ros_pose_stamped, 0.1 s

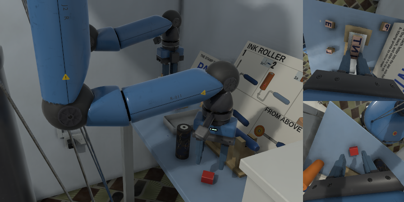R 370 -253 71, 0 0 -100, -72 69 0, 46. L 489 217 96, 0 0 -100, 100 0 0, 21. Base. Camera 8 -707 526, 36 81 -46, 92 -40 1
right_pose: {position: {x: 0.3701, y: -0.2529, z: 0.0712}, orientation: {x: 0.393, y: -0.919, z: -0.001, w: 0.000}}
right_gripper: {position: 0.0462}
left_pose: {position: {x: 0.4891, y: 0.2170, z: 0.0962}, orientation: {x: 0.708, y: 0.706, z: 0.003, w: 0.001}}
left_gripper: {position: 0.0209}
base: {forward: 0.0000, left: 0.0000, turn_left: 0.000}

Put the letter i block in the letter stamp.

right_pose: {position: {x: 0.3704, y: -0.2521, z: 0.0714}, orientation: {x: 0.393, y: -0.919, z: -0.001, w: 0.001}}
left_pose: {position: {x: 0.4897, y: 0.2178, z: 0.0949}, orientation: {x: 0.708, y: 0.706, z: 0.001, w: -0.003}}
left_gripper: {position: 0.0349}
base: {forward: 0.0000, left: 0.0001, turn_left: 0.000}
